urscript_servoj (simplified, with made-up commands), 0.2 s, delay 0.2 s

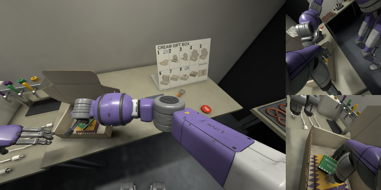R joints 84 -16 -92 73 37 -55 38, 381 309 34, 1 2 -100, 51 86 3, 49, tips 16 16 124, 21 81 125, 4 81 125, -12 81 121. L joints 56 118 -71 114 149 -52 -110, 239 418 133, 0 0 -100, -26 97 0, 96, tips 15 22 117, 21 -116 118, 4 -117 119, -12 -118 116. Torso joints 441. Base. Head 0 50. Camera 160 0 520, 64 0 -76, 0 -100 0
right: servoj([1.4607, -0.2733, -1.6013, 1.2710, 0.6464, -0.9662, 0.6554])
right: rq_move(124)
right: set_thumb([0.016, 0.016, 0.124])
right: set_index([0.021, 0.081, 0.125])
right: set_middle([0.004, 0.081, 0.125])
right: set_ring([-0.012, 0.081, 0.121])
left: servoj([0.9831, 2.0512, -1.2341, 1.9847, 2.6067, -0.9097, -1.9239])
left: rq_move(0)
left: set_thumb([0.015, 0.022, 0.117])
left: set_index([0.021, -0.116, 0.118])
left: set_middle([0.004, -0.117, 0.119])
left: set_ring([-0.012, -0.118, 0.116])
set_torso([0.441])
set_base([0.000, 0.000, 0.0000])
set_head([-0.0011, 0.8710])

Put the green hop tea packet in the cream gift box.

right: servoj([1.4597, -0.2724, -1.6019, 1.2716, 0.6445, -0.9648, 0.6561])
right: rq_move(77)
right: set_thumb([0.015, 0.003, 0.123])
right: set_index([0.021, 0.086, 0.125])
right: set_middle([0.003, 0.086, 0.125])
right: set_ring([-0.012, 0.086, 0.121])
set_head([0.0010, 0.8703])
